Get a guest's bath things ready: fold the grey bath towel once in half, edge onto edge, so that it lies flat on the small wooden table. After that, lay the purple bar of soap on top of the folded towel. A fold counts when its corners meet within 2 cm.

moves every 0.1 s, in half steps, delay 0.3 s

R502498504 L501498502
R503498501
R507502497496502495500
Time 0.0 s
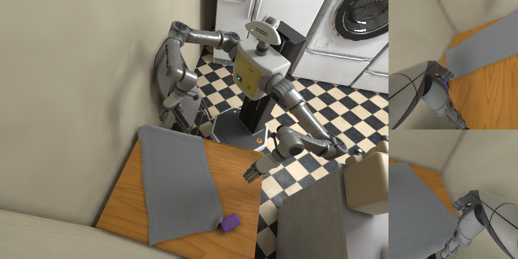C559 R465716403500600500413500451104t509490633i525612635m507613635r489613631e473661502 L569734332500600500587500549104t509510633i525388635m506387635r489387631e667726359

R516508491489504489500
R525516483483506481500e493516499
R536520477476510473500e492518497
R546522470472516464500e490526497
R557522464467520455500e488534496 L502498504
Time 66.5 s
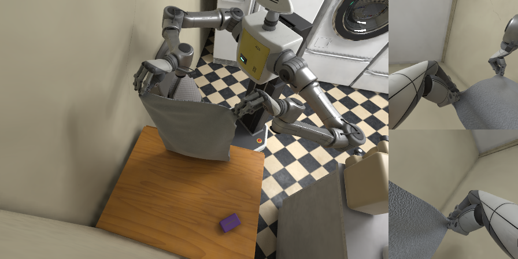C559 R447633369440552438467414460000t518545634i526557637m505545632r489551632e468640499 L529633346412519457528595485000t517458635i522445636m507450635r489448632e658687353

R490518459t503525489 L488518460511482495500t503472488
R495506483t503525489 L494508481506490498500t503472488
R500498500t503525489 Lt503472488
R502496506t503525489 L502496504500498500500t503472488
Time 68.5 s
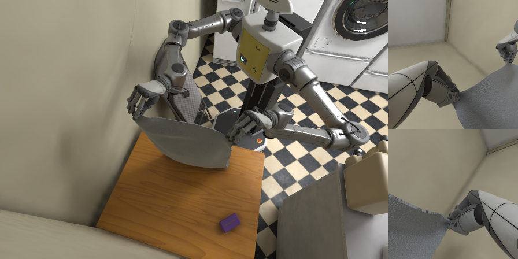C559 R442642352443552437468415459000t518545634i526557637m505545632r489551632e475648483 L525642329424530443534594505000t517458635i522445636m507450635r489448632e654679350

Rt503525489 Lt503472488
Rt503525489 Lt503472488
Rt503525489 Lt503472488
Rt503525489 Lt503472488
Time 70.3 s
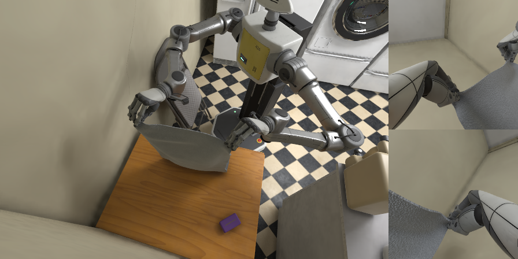C559 R441651348443552437468415458000t518545634i526557637m505545632r489551632e476653480 L524651326426532441534594508000t517458635i521445636m507450635r489448632e653685350

R497594482t503525489 L497592486504496498500t503472488e488584529
R501590491t503525489 L499590492502498499500t503472488e488586535
R501586497t503525489 L501588497t503472488e491586542
R499586503t503525489 L503588501t503472488e490584549
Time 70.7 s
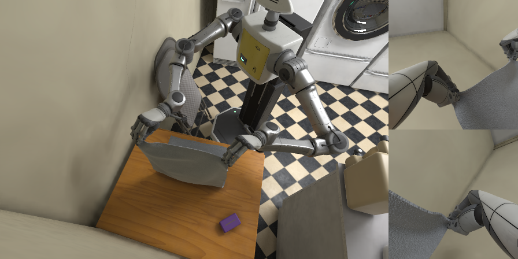C559 R439672340443552437469415458000t518545634i526557637m505545632r489551632e482666473 L523672320430535438534593514000t517458635i521445636m507450635r489448632e651702354

R502586506t503525489 L502586504t503472488e488584555
R503586512501500497500t503525489 L501586508502500499500t503472488e489580557
R506586521503500497500t503525489 L505586517504500498500t503472488e493570557
R510580539505500496500t503525489 L510580535507500495500t503472488
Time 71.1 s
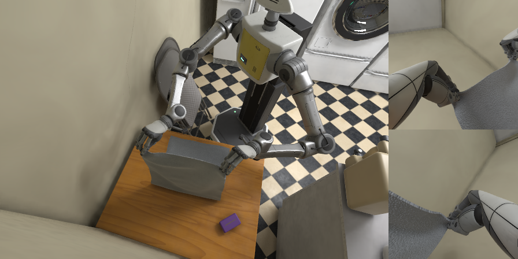C559 R439691339443552437469415458000t518545634i526557637m505545632r489551632e486678469 L523691319431535437534593515000t517458635i521445636m507450635r489448632e650719363

R514574561506498493500t503525489 L514574555511500491500t503472488
R518568575508498493500t503525489 L515566569514500488500t503472488
R517564577510500492500t503525489e457526565 L516564571514500488500t503472488e528500521
R517556567508500493500t503525489e469520552 L516556560511498489500t503472488e521502520
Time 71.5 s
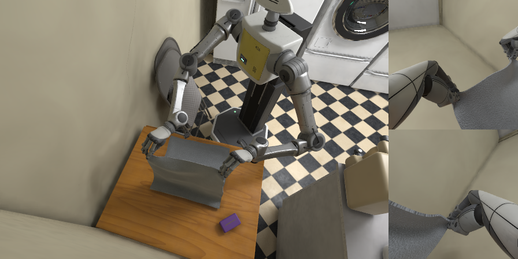C559 R440709344444555438467417456000t518545634i526557637m505545632r489551632e486687472 L524709324432539438536592518000t517458635i521445636m507450635r489448632e650734375

R512544551506500493500t503525489 L512544545510498492500t503472488e515504515
R508528531505500496500t503525489 L508528529507500495500t503472488e507504508
R503512514t503525489 L504512516t503472488e503500501
Rt503525489 Lt503472488e498498496
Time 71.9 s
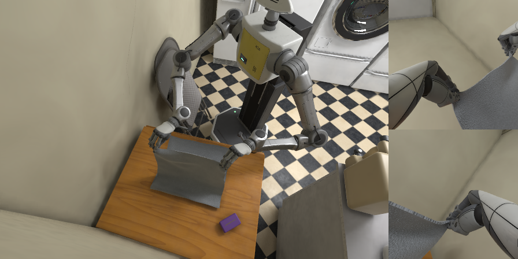C559 R444723359448561441462421451000t518545634i526557637m505545632r489551632e477693486 L528723337436550442543586526000t517458635i522445636m507450635r489448632e656735381

R502496504t503525489 Lt503472488
Rt503525489 Lt503472488
Rt503525489 Lt503472488
Rt503525489 Lt503472488
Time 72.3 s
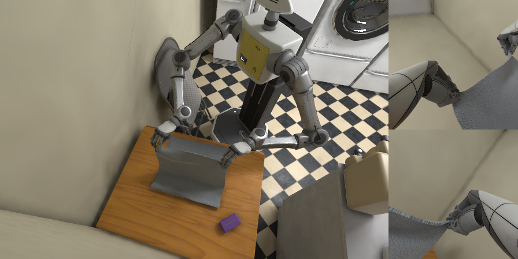C559 R445726361448563442462422450000t518545634i526557637m505545632r489551632e475695489 L528726340436552443544585528000t517458635i522445636m507450635r489448632e658735382

Rt503525489 Lt503472488
R503496501t503525489 L500496500t503472488
R502496499t503525489 Lt503472488
Rt503525489 Lt503472488
Rt503525489 Lt503472488
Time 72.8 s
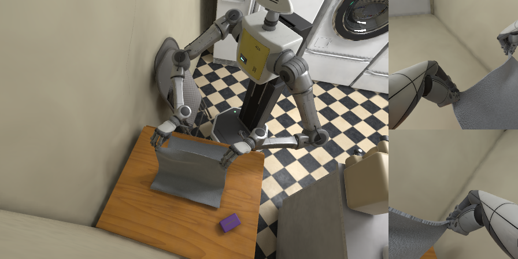C559 R445726361448563442461422450000t518545634i526557637m505545632r489551632e475695489 L528726340436552443544585528000t517458635i522445636m507450635r489448632e658735382

Rt503525489 Lt503472488
Rt503525489 Lt503472488
Rt503525489 Lt503472488
Rt503525489 Lt503472488
R501502508t503525489 L502502506501500497500t503472488
R505518524503500497500t503525489 L505518522505500496500t503472488
R510536541506498493500t503525489 L509536542510500492500t503472488
R515554559509498490500t503525489e483516542 L514554561516498487500t503472488
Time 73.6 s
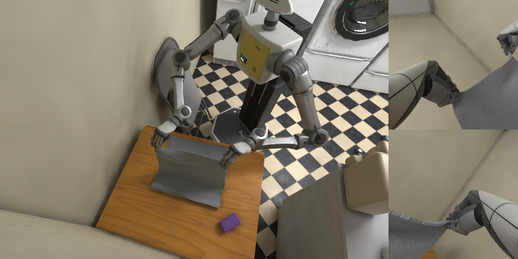C559 R445726361448563442461422450000t518545634i526557637m505545632r489551632e475695489 L528725339436552443544585528000t517458635i522445636m507450635r489448632e658735382

R515566569513500488500t503525489 L518564570519498483500t503472488
R517570573513500488500t503525489 L517570573519500483500t503472488
R517574573513498488500t503525489e485524554 L517574573519500483500t503472488e507512523
R517572573512498487500t503525489e486518551 L517574573521498483500t503472488e504512520
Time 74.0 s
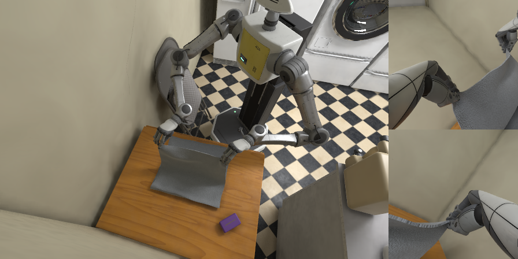C559 R447735370452568445458427446000t518545634i526557637m505545632r489551632e473697496 L531735349441561447550579535000t517458635i522444636m507450635r489448632e660736384

R516572571514500486500t503525489e490518549 L517572573520498481500t503472488
R515572569514500488500t503525489e493520546 L516568571519500483500t503472488
R516566565511500489500t503525489e495520541 L516566565517500484500t503472488
R514558555510500492500t503525489 L513558553513500488500t503472488
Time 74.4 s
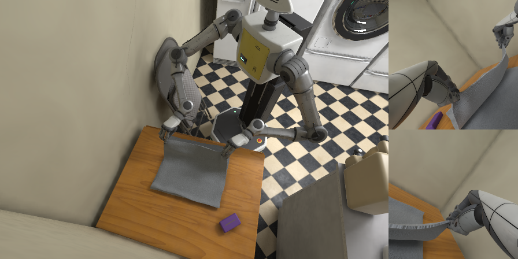C559 R451751385459577451452436440000t518545634i526557637m505545632r489551632e469702507 L535751364449574456559567546000t517458635i522444636m507450636r489448632e662739390

R511550543508500493500t503525489 L509548544509500490500t503472488
R508544536507500495500t503525489 L508542536508500493500t503472488
R507540532507500495500t503525489 L508538531506500493500t503472488
R507534527505500496500t503525489e503508512 L508534529505500496500t503472488
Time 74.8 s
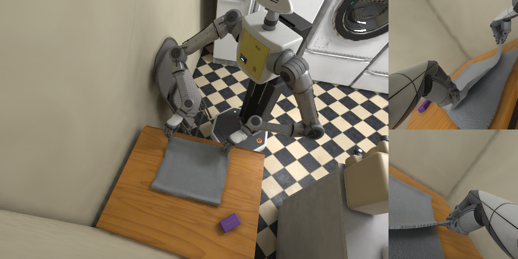C559 R455765398465583457448445435000t518545634i526557636m505545632r489551632e468706516 L538765377457583464564556552000t517458635i522444636m507449636r489448632e663742397

R507530523505500496500t503525489 L506528526505500496500t503472488
R504518516t503525489 L504516516t503472488
Rt503525489 Lt503472488
Rt503525489 L501500502t503473488
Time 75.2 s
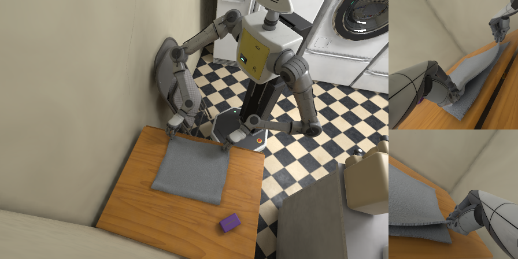C559 R456773403468586460446449433000t518545634i526557636m505545632r489551632e469710521 L539773382461586467566551555000t517458635i522444636m507449636r489448632e663745403

Rt503525489 Lt503473488
Rt503525489 Lt503473488
Rt503524489 Lt503473488
R500496500t501516493i497488495m501505501r500505500 L500496500t502481493i500513495m499501498r500496500
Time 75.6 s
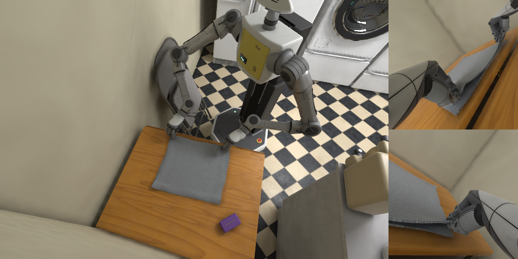C559 R456775405469587461445450433000t518545634i526557636m505545632r489551632e469710521 L540775384462587468567550555000t517458635i522444636m507449636r489448632e663745404

R499496498t499499498i499502499m500512502r500514501 L497494499t500498498i502499499m499490500r500492500
R499496498t498488500i499511499m500520504r500517500 L496494500t498509500i502491499m500487501r500480502
R499494498t498487500i499514499m501518503r500512500 Lt498512500i502487499m500484500r500485501
R499494503t498488501i499513498m501518502r500506499 L498496505t498512501i502487499m500487500r500492499
R500494506t499495500i500509497m501514500 L497494508t499505500i501494500m499494500r500499498
R502494510t500499500i500505498 L498492512t500501500i500499500
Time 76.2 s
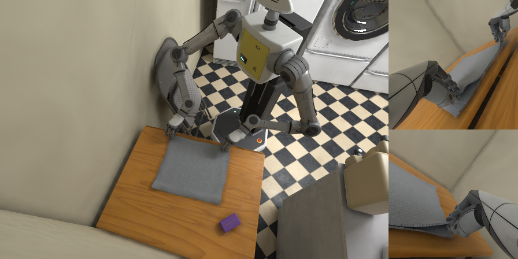C559 R456775405469587461445450433000t517542634i525558637m506551632r489561632e469710521 L539775383462587468567550555000t517458634i523441637m507444635r489442632e663745404

R502492510t500501500i500502499m501504500 L499492513t500499500i500502500m500501500
R501494508i500497501m500496500 L502494510498500501500t500499500e496502495
Ri500496502m500494501 Li500501500e497500493
Ri500496501 L501498502
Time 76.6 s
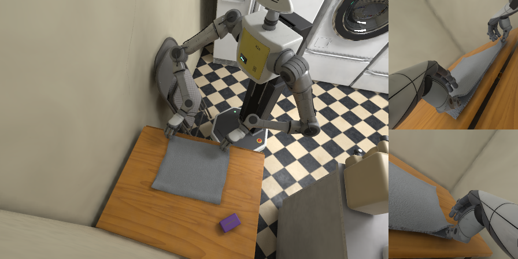C559 R456774405469587461445450433027t515531634i524574634m507575635r489570631e469710522 L539774385462587469567550555024t515469634i525429635m506430636r489430631e662746404

R501498502m500498500
hold
L501498502
R501496508t499496500i500504500m500504500r500505500 L500498506t500503500i500497500m500497500r500496500
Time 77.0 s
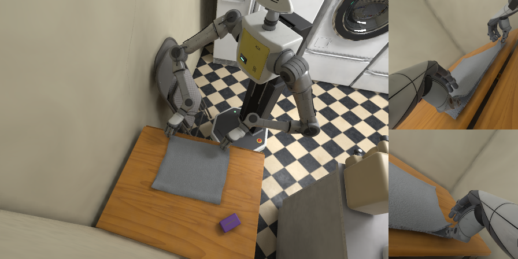C559 R456773406469587461445450433023t515531634i524570635m507570636r489570631e469709522 L539773386461586468567550555022t515469634i525431635m507430636r489430631e662746404

R504496516t499495500i500505500m500505500r500506500 L502496516t499506500i500493500m500493500r500493500
R505492524 L504492526t499509500i500490500m500490500r500490500
R506488530e490488523 L505488533t498510500i500489500m500490500r500490500
R506476530e488480522 L504474531t498511500i500489500m500490500r500489500
R505460522e485474521 L504454524t498511499i500490500m500489499r500489500
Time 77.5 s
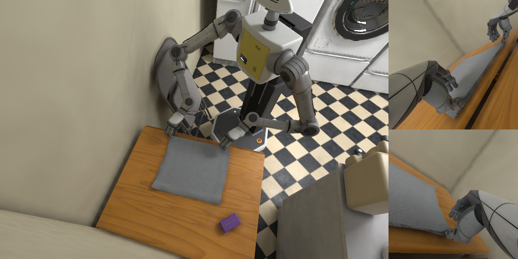C559 R457773408469587461445450433030t515527634i524574635m507574635r489575631e468709524 L539773388461587468567550555031t515473635i525426635m507425636r489425631e662747405

R506440519e480462521 L505438507501502497500t498511499i500490500m500489500r500489500
R506422521e477448522 L504428479502502495500t498511499i500490500m500489500r500489500
R507412527e476442527 L502438447506504493500t498510500i500490500m500490500r500491500
R508414531e478442531 L501466418507504491500m500494500r500494500
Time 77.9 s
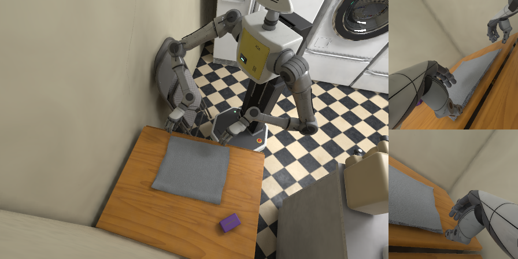C559 R457767413469587461445450433032t515526634i524575635m507575635r489576631e466706529 L539766393461587468567550555058t513486634i525412635m507412635r489411631e662748407

R510428530e484452528 L500488399506506489500
R508446525e489462520 L499494392506506489500
R505468517 L499494392506504489500
R501486508 L498496395506504489500
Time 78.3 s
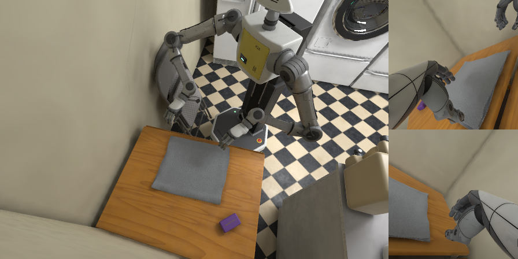C559 R459750419469587461445450433032t515526634i524575635m507575635r489576631e461695535 L540757380466590473571544555081t511498634i525401635m507401635r489400631e660742394

R500496504 L498496395506504489500
L499496392508506488500
L499496392508506488500e489412431
L500496394506504489500e483414438
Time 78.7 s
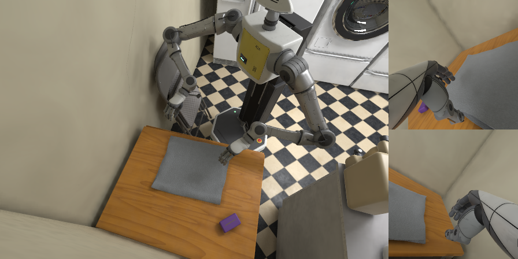C559 R460744421469587461445450433032t515526634i524575635m507575635r489576631e460689538 L539757357473594479577534554081t511498634i525400635m507400635r489400631e660727375

L498496395506504489500
L497496393506506489500
L498494395506506489500
L500496394506504489500
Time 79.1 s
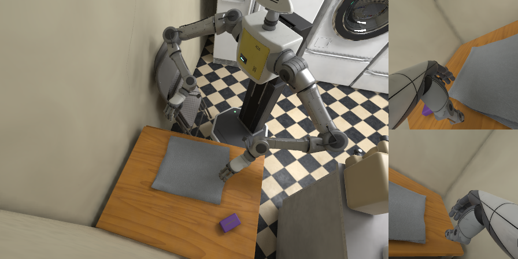C559 R460744421469587461445450433032t515526634i524575635m507575635r489576631e460689538 L539757338480597486582525552081t511498634i525400635m507400635r489400631e658709361

L498496395506504489500
L498496395506506489500
L500494394506506489500
L501494396506504489500
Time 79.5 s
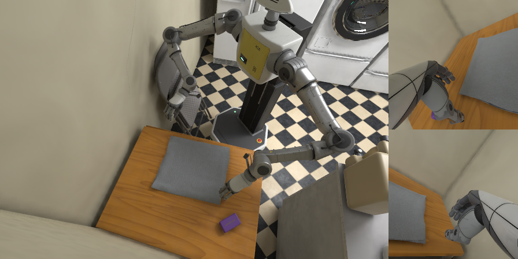C559 R460744421469587461445450433032t515526634i524575635m507575635r489576631e460689538 L538757312489599492586513550081t511498634i525400635m507400635r489400631e651693351

L499494408505504491500
L496496428503504492500
L498496453501502493500
L499498483
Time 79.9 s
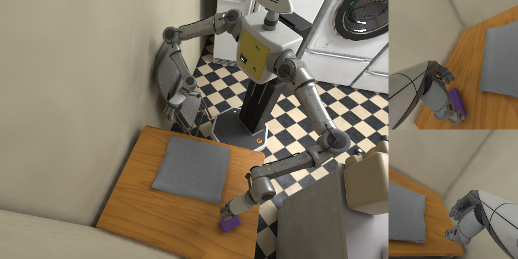C559 R460744421469587461445450433032t515526634i524575635m507575635r489576631e460689538 L538756290497600498589504546081t511498634i525400635m507400635r489400631e638684345

L502498499
hold
hold
R501498502 Lt500501500i500497500
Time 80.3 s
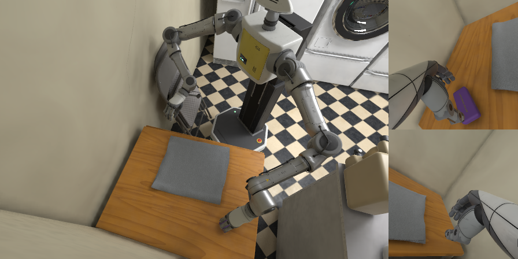C559 R460744421469587461445450433032t515526634i524575635m507575635r489576631e460689538 L537756281500600500589500545081t511498634i525400635m507400635r489400631e629684343

Lt498511499i500486496m500492498r500497499
Lt497524494i500476490m500480493r500485495
Lt496534485i499469483m500465483r500473489
Lt497529483i500473482m500468481r500466482
Lt498517487i500483487m500481487
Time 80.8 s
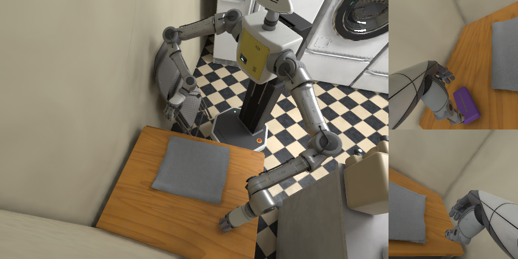C559 R460744421469587461445450433032t515526634i524575635m507575635r489576631e460689538 L537756281500600500589500545088t510501634i525395635m507398635r489399631e629685343

Li500492493m500491492
Li500497497r500493494
Lt500503496
Lt500500499i500500501m500500501r500501501
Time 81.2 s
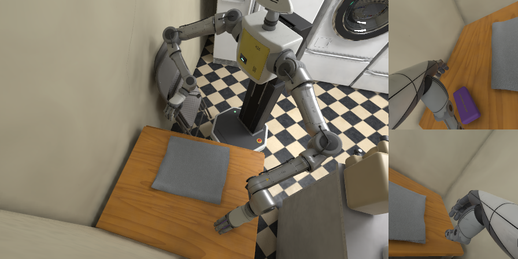C559 R460744421469587461445450433032t515526634i524575635m507575635r489576631e460689538 L537756281500600499589500545104t507523626i525363616m507363617r489367617e629685343

L501510502t500497502i500504505m500504505r500506506
L501530502t501493504i500508507m500508507r500510509
L503550501500502500500t500492508i500510509m500510509r500511509
L503560501t501489509i500511509m500511509r500511509
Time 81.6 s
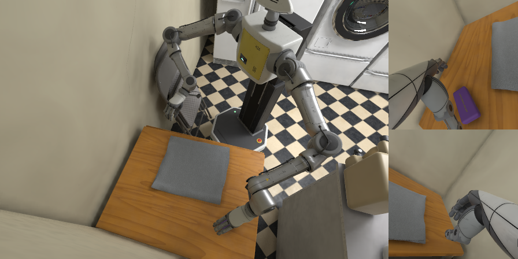C559 R460744421469587461445450433032t515526634i524575635m507575635r489576631e460689538 L537756281500600500589500545104t506539615i525358612m507358612r489358609e629685343

L501560502t501489507i500511509m500511509r500510508
L501552502t501490505i500504503m500505504r500503503
L501542502t499496502i500503500m500500499r500502501
L502534504t499507497i500503501m500502501r500502501
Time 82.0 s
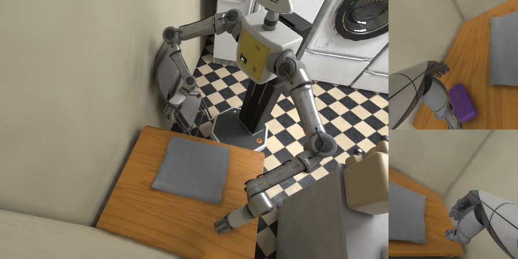C559 R460744421469587461445450433032t515526634i524575635m507575635r489576631e460689538 L537764281500600500590500544104t506531622i525367621m507367621r489369619e627690344

L502520504t500504498i500503503m500505504
L502508504t500499499i500501502m500504503
Lt501495501i500502502m500503501
Lt501495501m500501500
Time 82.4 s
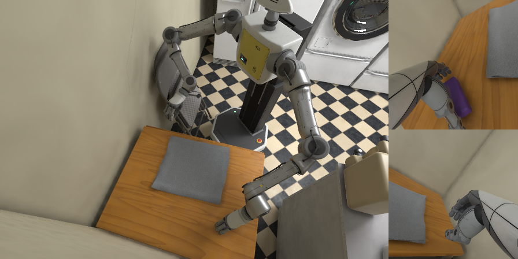C559 R460744421469587461445450433032t515526634i524575635m507575635r489576631e460689538 L538776281500600500590500544104t507523627i525375626m507374626r489376625e624697345

Lt500496502i500504502m500502501r500503502
Lt500499501i500502501m500501501r500502501
Lt500496502i500505503m500504503r500505503
Lt500498501m500504503r500505503
Lt500496502i500505503m500504503
Lt500496503i500505503m500505503r500505502
